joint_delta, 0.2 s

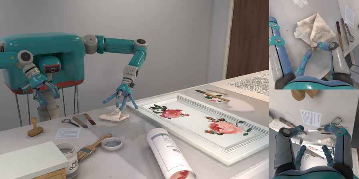R joints 79 59 -72 133 60 -68 -13, 420 -110 138, 47 33 -82, -38 91 15, 70, tips 0 -42 123, 41 0 123, 0 42 123, -42 0 123. L joints 47 79 -65 119 -94 31 -12, 438 239 35, 35 -58 -73, 38 -63 68, 26, tips 0 20 123, 96 0 109, 0 -19 123, -95 0 110. Torso joints 482. Camera 1605 -476 566, -78 54 -30, 57 82 1

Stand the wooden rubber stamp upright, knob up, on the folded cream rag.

R500500500500500500500499t500500500i500500500m500500500r500500500 L493513502504515495482499t500500500i501500500m500500500r498500498
